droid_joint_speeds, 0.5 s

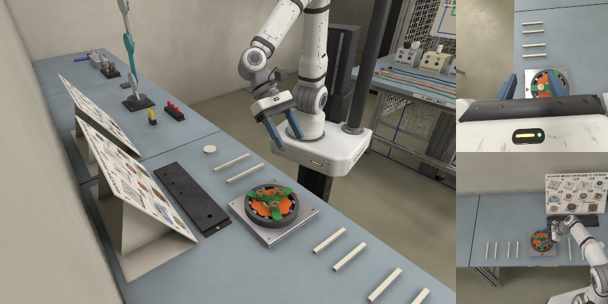R joints 1 0 124 54 58 71, 465 143 227, 17 68 -71, 97 -24 1, 60. Torso joints 455. Camera 1033 436 619, -61 -55 -56, -65 76 -4

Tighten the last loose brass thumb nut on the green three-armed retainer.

[-0.01, 0.00, 0.02, 0.03, -0.01, -0.02, 0.45, 0.000]
